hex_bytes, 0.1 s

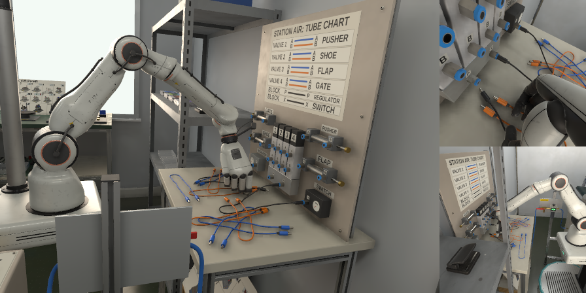R 120 444 1130, 10 92 37, 31 32 -89, 9, tips 24 44 154, 25 87 156, 9 62 106, -14 57 94, -30 56 85. Base. Camera 1311, 2 24 97, 100 -8 0

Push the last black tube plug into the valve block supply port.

79880A7E8800800800EE78008008007F780E7F9800800800800800800800800800800800800
